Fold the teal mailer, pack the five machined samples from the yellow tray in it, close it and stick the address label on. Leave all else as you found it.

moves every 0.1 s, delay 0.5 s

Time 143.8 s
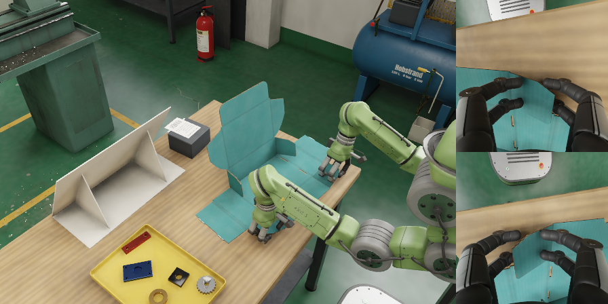C542 R593752495483597486430478432025t518478631i518519631m482519631r482481630e664712463 L535753441511598514429517431025t518522631i518480630m482480630r482519631e592704392

Rt500508494i500481490m500482490r500518490 Lt500495499i500506499m500506499r500492498
Rt500512491i500476485m500476485r500523485 Lt500495498
Ri500481490m500482491r500521487 Lt500495498r500492497
Ri500488496m500490498 Lt500495498r500491497
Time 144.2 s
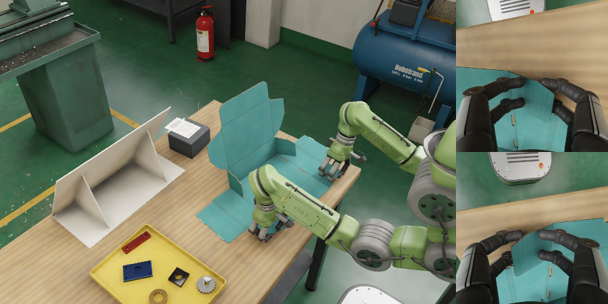C542 R592751495483597485430478432019t518482631i518517631m482517631r482482631e663712463 L535752441511598514429518432021t518519632i518481631m482482631r482517633e591704392

Rt500510493i500495504m500497505r500519487
Rt500510492i500498506m500498506r500519485 Lt500495498i500502499m500502499r500491497
Lt500496496i500508496m500508496r500491494
Rt500510490i500499506m500499506r500520483 Lt500490493i500516491m500516491r500483488
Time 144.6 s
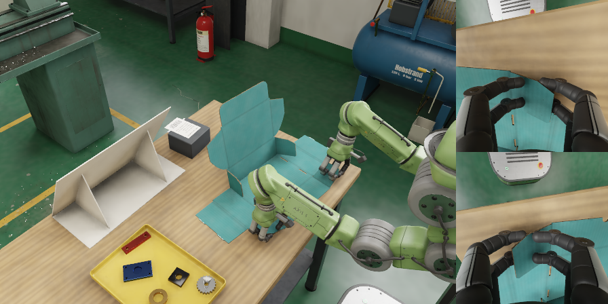C542 R592751495483597485430477433001t518487628i518504620m482503620r482488629e663711463 L535752441511598514429518432019t518517632i518481632m482482632r482515633e591704392

Lt500486490i500524486m500524486r500477482
Li500522488r500477482
Rt502511490i500500508m500500508r500520482 Lt500488492i500515495m500515495r500478483
Lt500489492i500507503m500507503r500479483
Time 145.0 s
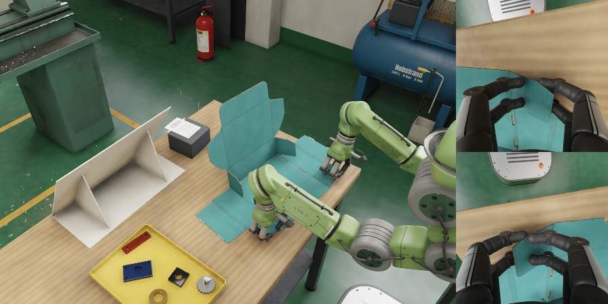C542 R593751495483597485430477433000t518487630i518502620m482502620r482488630e663712463 L535752441511598514429518432017t518515632i518482631m482482631r482512633e591704392

Ri500501509m500501509r500521481 Lt500489491i500501507m500501507r500479482
Lt500488490m500501507
Rt499511488i500502509m500502509r500521479 Lt500488489i500501507r500478480
R500500499 L502500501501500500500t500488488i500500507m500500507r500478479
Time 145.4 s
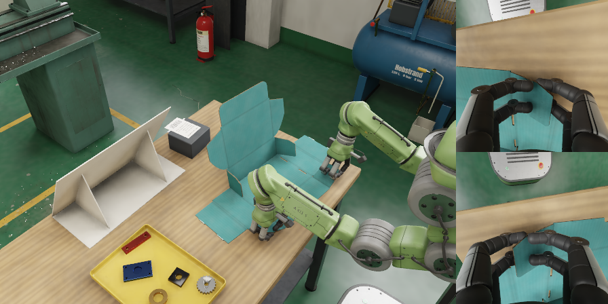C542 R592751495483597485430478433000t517487629i518502620m482502620r482488630e663712463 L535753440511598514429518431000t518511629i518497619m482497619r482508631e591704392

R498497499499501503500i500503510m500503510 L502497501505499497500
R495493498497502506500 L502493502510497493500i500500508m500499508r500478478
R493491496493502510500t500512487i500504511m500503511r500521478 L502490503514497490500
R493491495490500513500 L503489504515499488500t501488487i500499509m500500508r500477477
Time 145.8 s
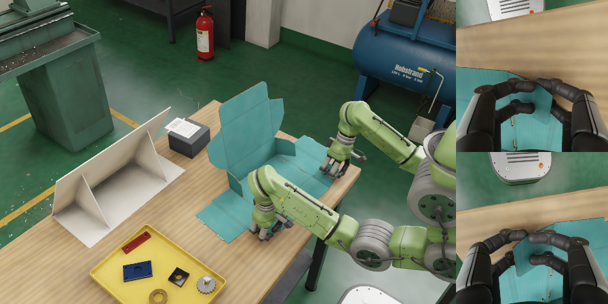C542 R593751495483597485430478432000t519487629i518502621m482503621r482488630e663711463 L535753440511598514429517431000t518511630i518497620m482497620r482508631e591704392

R493492494487499515500m500502509r500521476 L505490505516501487500
R493494494486499516500i500499506m500499506r500521478 L506491505516501486500
R496495497490499512500t500504497i500486492m500485492r500513487 L504493503512501490500i500503505m500503505r500477475
R500496498495500506500t500499503i500482487m500481486r500510493 L503496501507501495500t501492492i500510496m500510499r500480479
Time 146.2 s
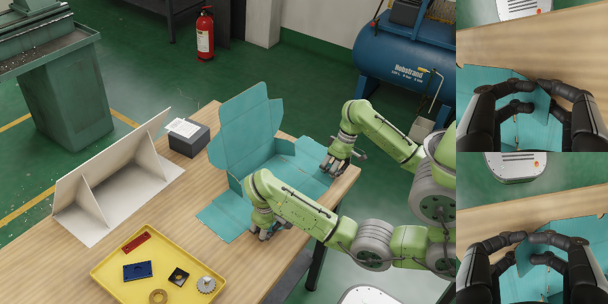C542 R591749495477596483430472435000t518487629i518503621m482503622r482488630e664711463 L535750441517596522433528432000t518511630i518497620m482496621r482509632e591703391

R501497499498500502500t500498504r500509495 L502497500t500497498i500515490m500516490r500483484
Ri500484488r500509497e500505501 L501498499501500500500t500498500i500516489m500517489r500484485
R501499500m500483488r500509498
Rr500508499 L500499499i500516489
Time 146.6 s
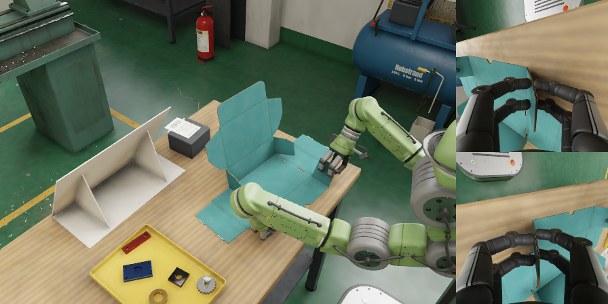C542 R588745492458583465440445442000t518497618i518511633m482513633r482498619e666712462 L538746443536583542441555441000t518504623i518489631m482488631r482503627e586700390

Ri500485488m500483487r500508500 Lt500497499
R502503502498499501500i500485487 L502501500501499498500t500497500m500517489r500484486
R503506504496498502500t500501501m500483486r500507501 L504502502502497496500t500498500i500516488m500517488
R504506512496497502500t500500501i500485486m500482485r500507502 L508502506502496496500
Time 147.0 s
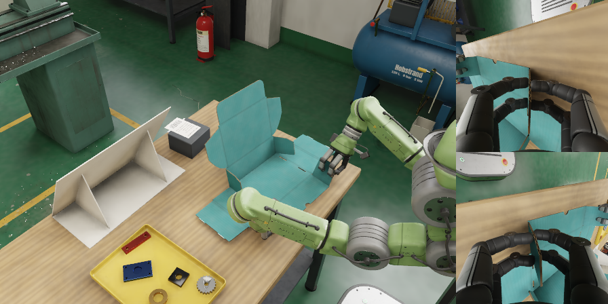C542 R588745492456582464441443444000t518495622i518509632m482511632r482496619e666713462 L538745444537582545442558443000t518504623i518489631m482489631r482504627e586699390

R505503520498495501500r500507502 L513501510501495498500r500484487
R505501525500494500500m500484487r500509500 L516500514501494500500t500498500
R504499524500493500500i500487490m500485489r500511496 L515499514500494500500m500517488
R501497517494497497500r500512494 L509497510499495494500r500484488
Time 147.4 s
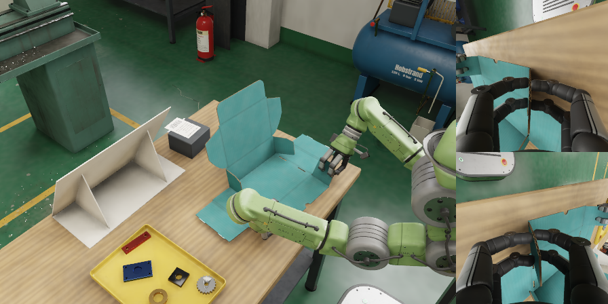C542 R588746493455580461442440445000t518494622i518509631m482510631r482495619e666713463 L539746444539580546445560443000t518505624i518490630m482489630r482504627e586699389

R498494510487501494500 L500495506497495486500m500517487
R496493506483503492500 L493494504496496481500t500498500i500515488
R494493506481504491500t500503500m500486489 L491494503496496479500r500485489
R495494506479509493500 L492495502498491479500i500514489
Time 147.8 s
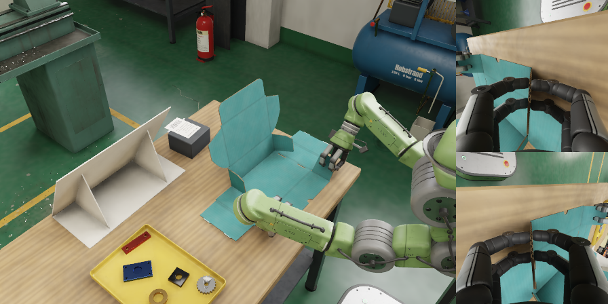C542 R590747502457579456447438442000t518492624i518507628m482508629r482492626e661711470 L544746449536579550450562439000t518505625i518490630m482489630r482504626e591701389

R498496506478515496500i500489491 L494495501501485478500m500518486r500485490
R500497507476519497500m500484488r500511494e503500512 L495496500502482476500
R500496507475519497500t500506498i500491492m500483487e503502512 L495496499502481475500t500494498i500511491m500519485r500486491e486500495
R499497507477521495500i500492493m500482486r500509494e505504505 L494499500499479477500e494503494
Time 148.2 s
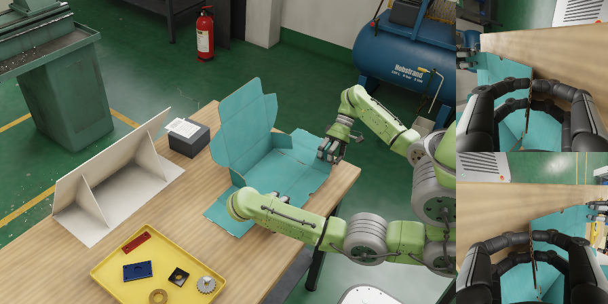C542 R588744505463571440439433457000t518491625i518506628m482508629r482493626e654704481 L542744451551571549470568433000t518507626i518491629m482489630r482504626e581695392

R498499506481523491500i500492495m500482485e509506495 L494501501495477480500i500510493m500520484e505506492
R498500505482524489500 L495501501493476480500
R498500505482523489500i500494497r500510493 L496501501493477480500t501492496i500509495m500520483
R498500504482521488500 L497501501492479480500i500508496m500519484e514508494
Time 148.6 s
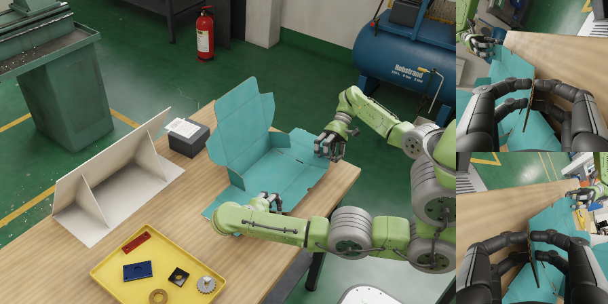C542 R587741509452551429431428496001t518488626i518505626m482510630r482494626e654702487 L539741452560551562508573432000t518510627i518493627m482488631r482504627e573693392

R497499503484518486500 L497500502489482481500i500508497r500484487
R497499503484517484500i500494498m500484487r500512490 L497500502488484482500
R496499502484516484500 L498499502488484482500t499493497m500517486r500483485
R497500502485514485500m500485488r500513489 L498499502488486483500
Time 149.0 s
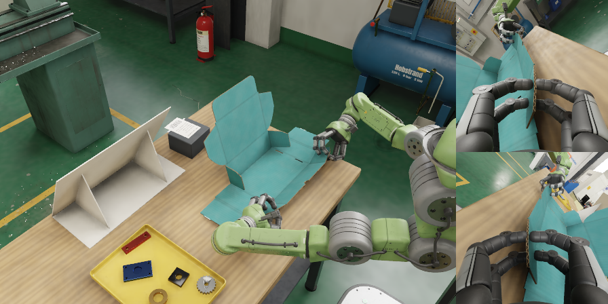C542 R585741512436539434427442536000t518488627i518504625m482509629r482493628e657704485 L535742453551539576549560437000t518510628i518494625m482489629r482505629e575694389

R497499502487511485500 L498498503487488485500
R497499502488510485500 L497499503487490486500t500494498e503497501
R497499503489510485500t500505498 L497499503487490485500e504502501
R497500503489511484500 L497500503487489486500t500495499
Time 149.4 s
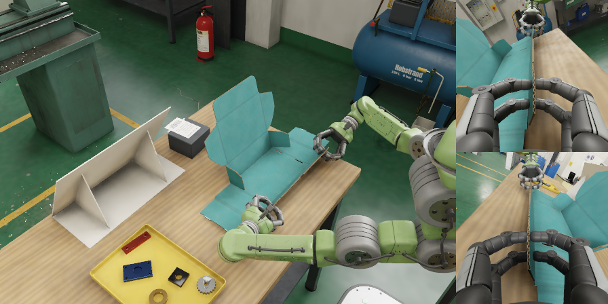C542 R584741514429538440430468564000t518489626i518505625m482508628r482492628e659704482 L533742454543538582576534444000t519508627i518493626m482490628r482505630e579695387

R497499502490511483500r500514488 L497500503486489488500
R497499502491512484500e500495497 L497499502486489489500r500482484e507500501
R496499503492512484500t500504499 L498499502485488488500
R497500502492513483500i500492497 L498499502485487488500
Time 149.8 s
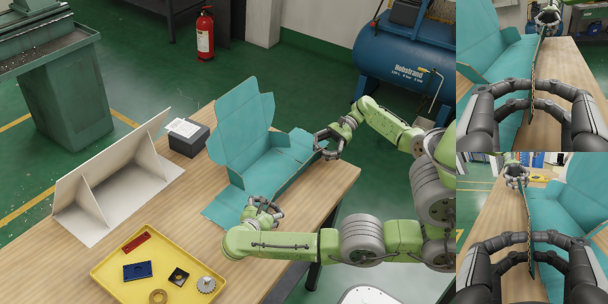C542 R582741515428541444436495577000t518490626i518505626m482507628r482492629e659702481 L532743455540542581588506453000t518508627i518492626m482490628r482505630e580694388

R497500502492513482500m500486488 L498500502484487489500
R497501502492514482500 L498501502483486490500
R497502502493514481500r500515487 L498502502483486489500
R497503501493513480500 L499502502483487489500m500516486r500482483
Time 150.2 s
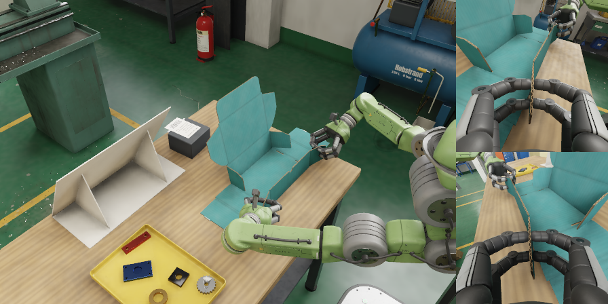C542 R580742516430549449451520585000t518490626i518506626m482507628r482492628e659700479 L530743456536550579593482469000t518508627i518492626m482491628r482506630e583694388

R497503500493512480500 L499503502482488489500
R496503500493511480500 L499503503481489489500
R496503500493511480500e490496506 L499503503481489490500
R496503500494510480500e488497507 L499503504481490491500i500509496
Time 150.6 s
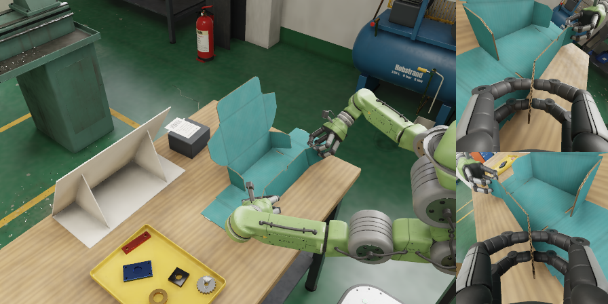C542 R578742518434561456476539589000t518490626i518505627m482507628r482492628e659697478 L529743457530561573593463493000t518508628i518492627m482491628r482506630e585690389

R495503500496509481500i500493496 L499503505482491492500
R494502499497508481500 L499503505482491493500
R494502499497508481500 L500504505481491494500r500481485
R492504500495508478500m500486490 L499505506480492491500
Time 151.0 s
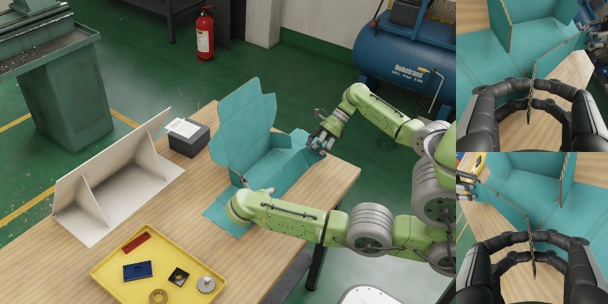C542 R577743519445573459503551586000t518489627i518505627m482507627r482491627e655694479 L528744458529573561585451519000t518508628i518493627m482491627r482507629e583687391

R491506501493507476500 L498506508478493487500
R492505501494505482500 L498506506484495490500
Ri500494498r500515489 L499506503492498495500t501493497
Ri500495499 Li499507497r499482486
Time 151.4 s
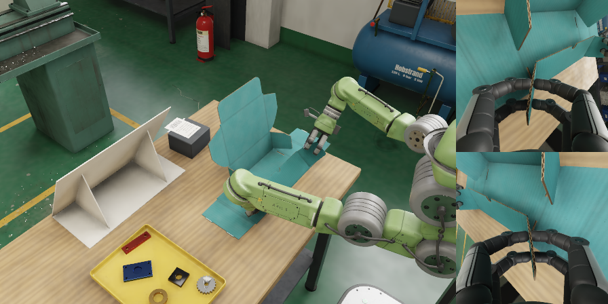C542 R575743519461583460526551582000t518490627i518505627m482507626r482491627e649690483 L528744460530584545576450542000t518508628i518493627m482491627r482507628e579682397

L501506499498500499500t500492496
hold
R501506499499500499500i500497499m500487491r500514490 L501506499499500499500t500493496i499505498m499515488r499483487
R505504498501496509500t500505499i500499500m500489492r500512491e500501501 L502505496508504503500t500494497i499503500m499514490r499484489e510518489
